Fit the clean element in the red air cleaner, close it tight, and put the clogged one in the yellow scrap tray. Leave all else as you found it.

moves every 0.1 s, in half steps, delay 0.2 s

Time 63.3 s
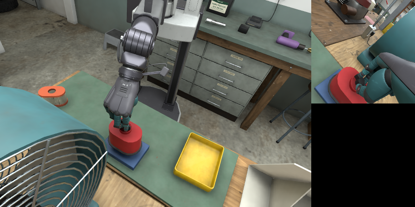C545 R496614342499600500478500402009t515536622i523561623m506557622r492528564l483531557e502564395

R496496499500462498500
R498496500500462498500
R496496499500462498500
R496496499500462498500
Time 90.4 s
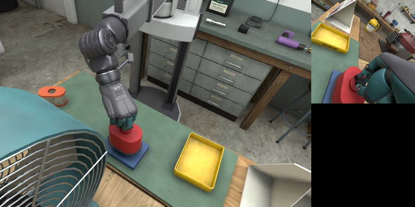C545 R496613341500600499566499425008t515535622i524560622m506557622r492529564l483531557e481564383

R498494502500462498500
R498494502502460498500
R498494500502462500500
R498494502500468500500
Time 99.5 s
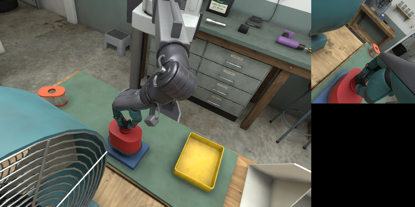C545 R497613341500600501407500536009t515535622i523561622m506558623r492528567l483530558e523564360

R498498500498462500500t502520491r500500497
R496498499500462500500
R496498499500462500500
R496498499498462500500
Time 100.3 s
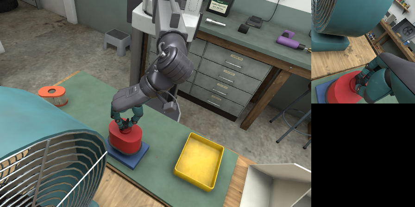C545 R497613342500600500402500482009t516535622i523561622m506557623r492528564l483531556e522564376

R496496499498462500500
R496496499500462500500
R496496499500462498500t500520491
R496496499498462498500
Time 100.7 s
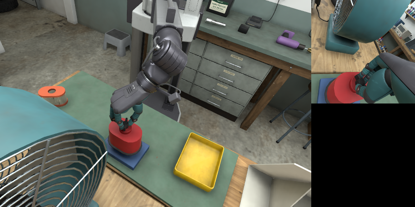C545 R497613342500600500410500456009t516535622i523561622m506557623r492528564l483531556e519564383

R496496499498462500500
R496496499498462500500
R496494501500460500500
R496494501500460498500
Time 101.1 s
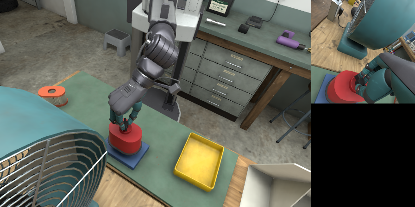C545 R496613342500600500423500436009t516535622i523561622m506557623r492528564l483531556e516564387

R496496501500462498500
R498494500498462500500t499519492
R498494500498462500500
R498496500500462498500
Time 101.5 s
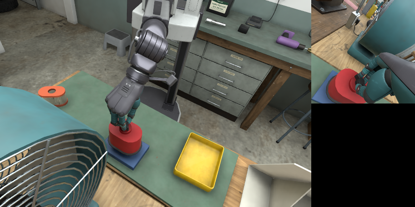C545 R496613342500600501444500417009t516535621i523562622m506557623r492528564l483531556e510564392

R498496500500462498500
R498494500500462498500
R498494502498462500500
R498494500498460500500
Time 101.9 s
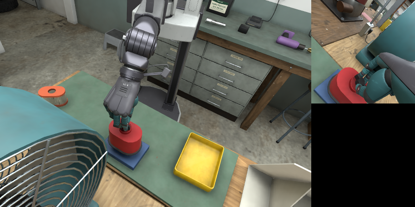C545 R496613342500600500472500404009t516535622i523561622m506557623r492528564l483531556e503563394

R496494499500462498500
R496494499500462498500
R496494501500462500500
R498494502500462500500
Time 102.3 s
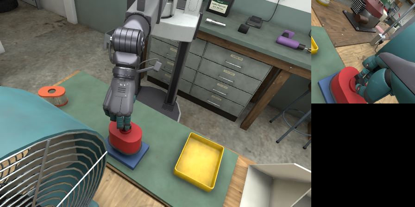C545 R496613342500600500500500400009t516535622i523561622m506557623r492528564l483531556e496564394

R498494500500462498500
R498494500500462498500
R498494500500462498500t498518492
R498494500500460500500
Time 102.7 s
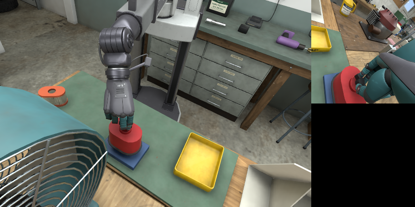C545 R496613342500600500527500404009t516536622i523562622m506557623r492528564l483531556e489564391

R498494502500460500500
R498494502500462500500
R498494500500462498500
R498494500500462498500
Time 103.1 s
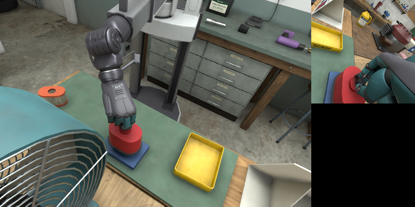C545 R496613341500600499553500415009t515536621i523562622m506558623r492528564l483531556e484563387

R498494500502462500500
R498494500502462500500
R498494500500462500500
R498494502500462498500
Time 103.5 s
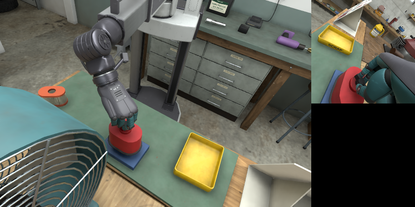C545 R496613341500600500572500431009t515536621i523562622m506558623r492528564l483531556e480563382

R498494502500462498500
R498492502502466500500
R498492502502474500500
R498494502500484500500
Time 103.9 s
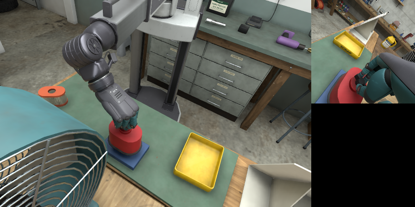C545 R496613341501600500590499456009t515536621i523562622m506558623r492528564l483531556e476563374

R498494502500492500500
hold
hold
Rt500513495i499494498m499492496
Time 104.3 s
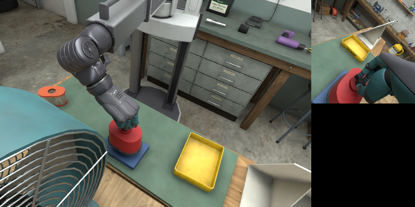C545 R496613341500600500594500466009t514536621i524562622m506558623r492528564l483531556e475563371

Rt500505499i500498500m500497499r500500499
Rt500499500i500501500m500501500r500500501
Rr499500500
Rt500499499m500500499r500500499
Ri500501500m500500499r500500499
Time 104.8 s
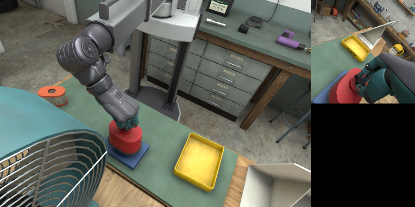C545 R496613341500600500594500466013t514534622i524564623m506561624r492528565l483531557e475563371

Rt500497500i500503500m500502499
Rt500493500i500508500m500508499r500500503l500499504
Rt501490501i500511500m500513499l499500505
Rt501488500i500512500m500514499r499502507l500500506
Rt501488500i500512500m500511500r499501506l500500506
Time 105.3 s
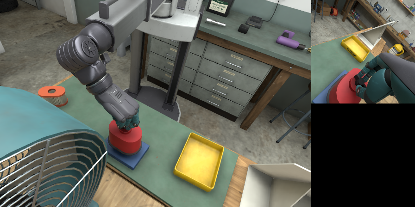C545 R496612341500600500594500466022t514530621i524569623m506566623r492528566l483531558e475563371

Rt500488500i500512500m500509500l500501508
Ri500507500r500501503
Ri500503500r500501503l500502504
R498500500500502500500i500499500r500501503l500501502
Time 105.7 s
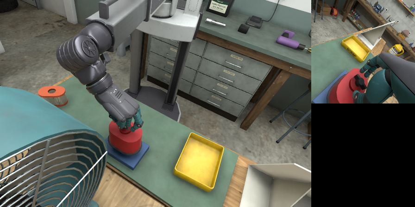C545 R496612341500600500594500466051t515516622i524584623m506580622r491529574l482531566e475563371

R500502500500512500500i500498500r500501503l500501502
R500504500500524500500i500497500
R500502502500542500500i500498500
R500500502500558500500l500500502
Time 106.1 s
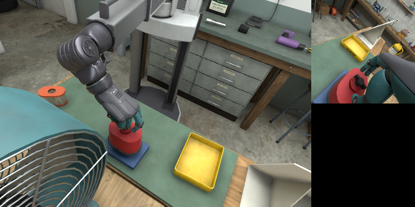C545 R496613341500600500592500460055t515513622i524584623m506582622r492531577l482532569e476563373

R500500500498566500500
R498500500498568500500
R498498500500568500500
R498498500500568500500
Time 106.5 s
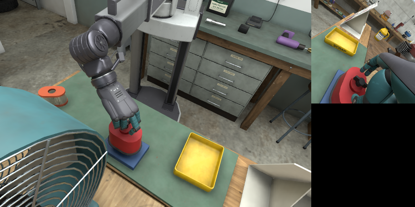C545 R496613341500600500568500427054t515513622i524583623m506582622r492531578l482532571e482564384

R500500500500566502500
R500500500500566502500
R500500500498568502500
R500500500498568502500
